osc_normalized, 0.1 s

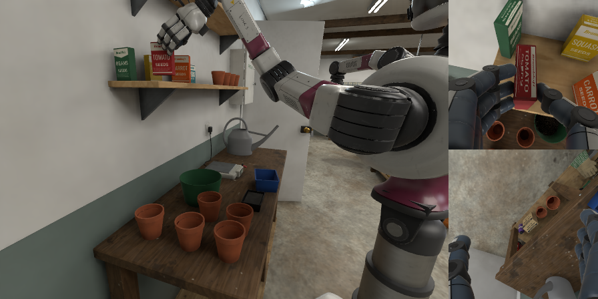R 638 -448 1264, 0 0 -100, 0 100 0, 126, tips 0 -75 145, 23 74 147, 0 74 147, -23 74 147. L 575 459 1509, 45 60 -67, 80 -60 0, 20, tips 0 21 144, 23 -17 146, 0 -17 146, -23 -16 146. Camera -172 621 1378, 86 -42 -27, -44 -90 2

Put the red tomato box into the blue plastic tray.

[0.000, 0.000, 0.000, 0.000, 0.000, 0.000, -1.00, 0.000, 0.000, 0.000, 0.000, 0.000, 0.000, 0.000, 0.000, 0.000, 0.000, 0.000, 0.000, -0.016, -0.004, 0.004, 0.003, -0.006, -0.081, 0.92, 0.000, 0.000, 0.000, 0.000, 0.000, 0.000, 0.000, 0.000, 0.000, 0.000, 0.000, 0.000]
